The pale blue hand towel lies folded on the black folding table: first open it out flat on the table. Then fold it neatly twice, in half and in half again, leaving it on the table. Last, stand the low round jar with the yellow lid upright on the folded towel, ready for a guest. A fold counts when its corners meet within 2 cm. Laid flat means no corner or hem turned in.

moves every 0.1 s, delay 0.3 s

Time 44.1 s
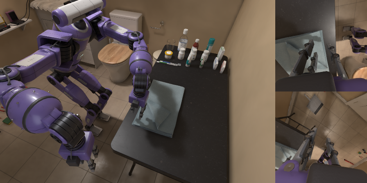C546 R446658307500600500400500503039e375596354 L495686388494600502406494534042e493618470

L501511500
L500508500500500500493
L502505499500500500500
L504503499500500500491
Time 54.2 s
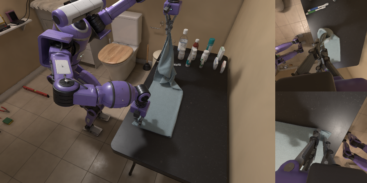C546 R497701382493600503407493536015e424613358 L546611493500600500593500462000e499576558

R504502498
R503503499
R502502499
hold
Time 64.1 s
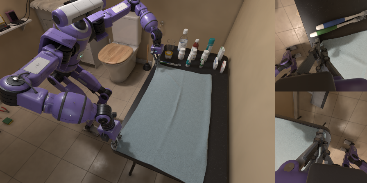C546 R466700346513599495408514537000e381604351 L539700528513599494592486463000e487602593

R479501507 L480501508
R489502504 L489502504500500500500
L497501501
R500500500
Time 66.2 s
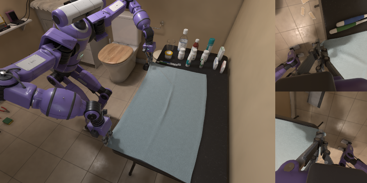C546 R453700351513599495408514537000e371599354 L524700536513599494592486463000e475599602

R498494501 L498495501
R499491500 L499491501
R502482499 L502482499
R508473498 L507473496
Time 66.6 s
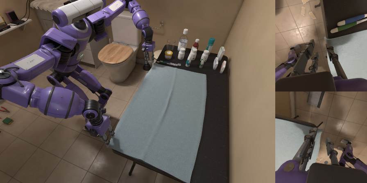C546 R451699352513599495408514537038e369598354 L523699536513599494592486463038e474599602

R523474495499500498500 L520474487499500498500
R539480493498500495500 L534480478498500495500
R548487492497500492500 L541487470498500493500
R551491493496500491500 L543491467497500492500e528502477
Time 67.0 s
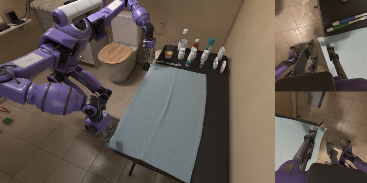C546 R454689351514599495408515537038e367596355 L525689535514599494592485463038e472597603

R550493494495500490500e528509495 L542493467496500492500
R551495495495500489500 L542494467496500491500
R551497495495500489500 L542498467496500491500
R551499494496500490500 L543499467496500491500
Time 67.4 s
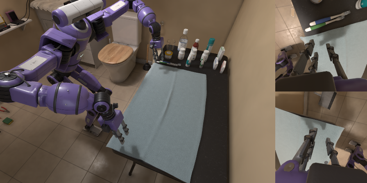C546 R475684348525596490411527536038e377600352 L543684522524597490590474464038e482598596

R551501494496500489500 L543500466496500490500
R551504495495500489500e530512501 L541504466496500489500e521507473
R550507496495500489500 L541507467496500489500e521508470
R550509496495500488500 L541509466496500490500
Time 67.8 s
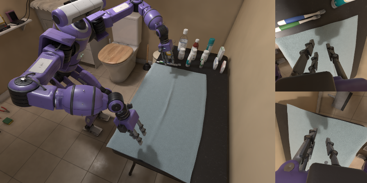C546 R498682345539591484416542534038e390605351 L562682507536592485586461466038e493601585

R548514495495500489500 L540513467496499490500
R548516495496500490500 L540517469496500490500
R545520493497500492500 L539521473497500492500e516520466
R539523492497500494500 L535523478498500494500e513518467
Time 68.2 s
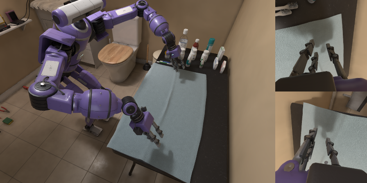C546 R520686344553582478424557531038e404612352 L580686492548585480579448468038e503605571

R525519493498500496500 L523518486e507516479
R511513496 L511513495e503512490
R503510497 L505509499e502508494
R504510498 L504510499e502507494
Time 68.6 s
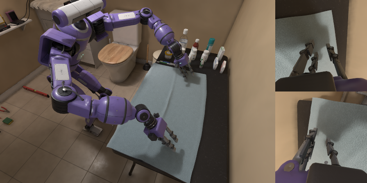C546 R539695341561575476430566528038e419622356 L596695481556579477574439470038e510614556

R511507496 L512507497e502505490
R518502495 L518503495
R521501495 L521502494
R522502494 L522502494
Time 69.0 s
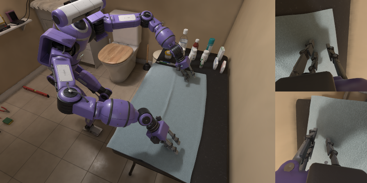C546 R542699340562575475431567528038e423626358 L599699480557579477573439470038e511618552

R522502493 L522502495
R520499494 L520500495
R512489497 L512491497
R500479500 L501479501500500500500
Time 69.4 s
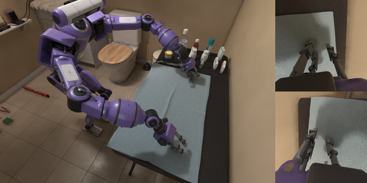C546 R551699337562575475431566528038e431628362 L608698477557579477573439470038e513621544

R484472503501501504500 L487471509501500503500e498476517
R471472505504500509500 L475473517503500508500
R464479505506500513500e483475490 L469479521504500511500
R460487505506500516500 L466487523505500513500
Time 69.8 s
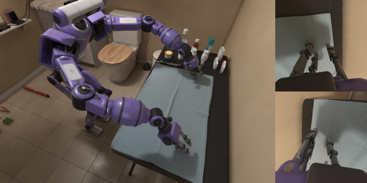C546 R553693336561575475430566528038e435628364 L611693477556580477574440470038e514621541

R458491506507500516500 L465491524506500514500
R457493505507500516500 L464493525506500515500
R455493505507500517500 L463493526506500515500e493487518
R453495507507500516500 L461495528506500515500e493487519
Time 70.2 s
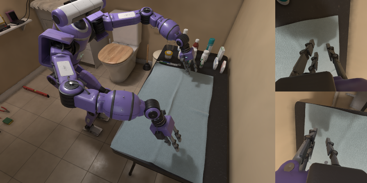C546 R537685339545588481419548533038e428617359 L597684486542589483583454467038e511611552

R450497506506500514500 L459497529505500513500e490490522
R450497506505500512500 L459497528504500511500e489491524
R449500507505500511500 L459500529504500510500e487494526
R450501507504500510500 L460501529503500509500e485493527
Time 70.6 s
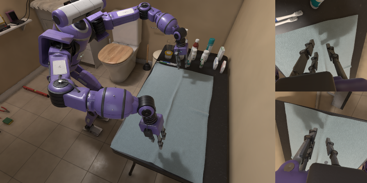C546 R517682341524597490411526537038e421612356 L581682498523597490590475464038e508606560

R450502506504500508500 L459503529503500508500
R450502506504500507500 L459502529503500507500
R450504506503500507500 L459503529503500507500
R451505507502500506500 L460505529502501506500
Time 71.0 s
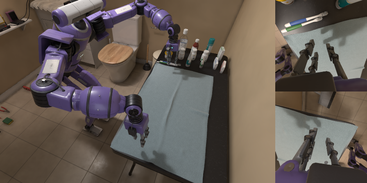C546 R495681344509599496408510538038e408608353 L563682511510599495592489463038e502602573

R451507507502500504500 L461508528501500505500
R454508506 L463508526501500503500
R471506503501500502500 L477506516501500502500
L493502505
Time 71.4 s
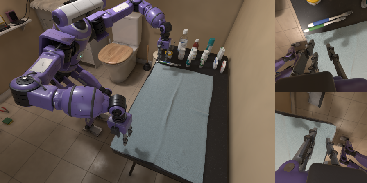C546 R474683347501600499407502538038e392604351 L545683523502600499593497462038e493600585

hold
hold
R500520502500500500504 L500521501500500501504
R500539504 L500539501501500501500e510508492
